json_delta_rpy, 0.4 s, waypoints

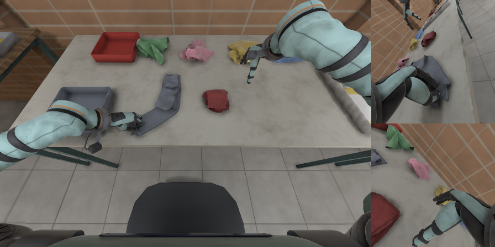R 569 -219 131, 0 0 -100, 100 0 0, 81, tips 13 -10 103, 18 89 104, 3 90 105. L 397 194 11, 3 -4 -100, -63 77 -5, 5, tips 13 -34 101, 18 -49 103, 3 -53 104. Base. Head 0 49. Camera 193 0 446, 46 0 -89, 0 -100 0

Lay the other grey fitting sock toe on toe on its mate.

{"right": {"position": {"x": 0.2, "y": 0.2, "z": 0.0}, "thumb": {"thumb_x": 0.0, "thumb_y": -0.4, "thumb_z": 0.4}, "index": {"index_x": -0.1, "index_y": 0.2, "index_z": 0.1}, "middle": {"middle_x": 0.1, "middle_y": 0.2, "middle_z": 0.0}}, "left": {"position": {"x": 1.6, "y": -1.6, "z": -0.9}, "rotation": {"roll": 0.0, "pitch": 0.1, "yaw": 0.0}, "grip": 0.00, "thumb": {"thumb_x": 1.1, "thumb_y": -7.4, "thumb_z": -2.1}, "index": {"index_x": -0.8, "index_y": 6.3, "index_z": -1.3}, "middle": {"middle_x": 0.0, "middle_y": 3.0, "middle_z": 0.0}}, "base": {"forward": 0.0, "left": 0.2, "turn_left": 0.0}}
